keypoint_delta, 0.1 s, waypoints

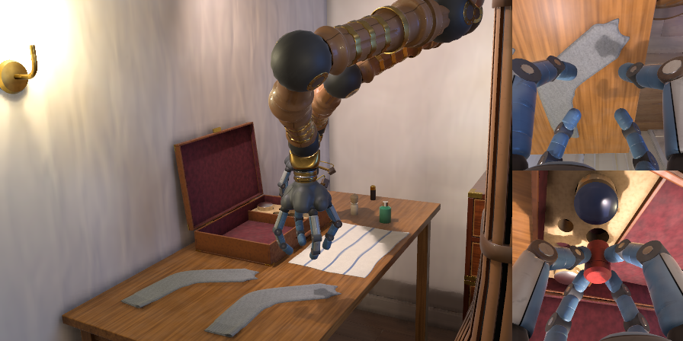R 99 599 1936, -32 94 6, -79 -23 -57, 31, tips 0 -26 178, 26 0 178, 0 25 178, -25 -1 178. L 108 556 1358, 0 100 0, 98 0 21, 80, tips 0 50 179, 49 0 179, 0 -49 179, -49 0 179. Base. Camera 1484, -1 25 97, 100 5 0

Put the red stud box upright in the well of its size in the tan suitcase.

R500502499490497494512504511t500509495i485500493m499487493r512500494 L500500500496500499505500501t500500500i500500500m500500500r500500500 B500500500
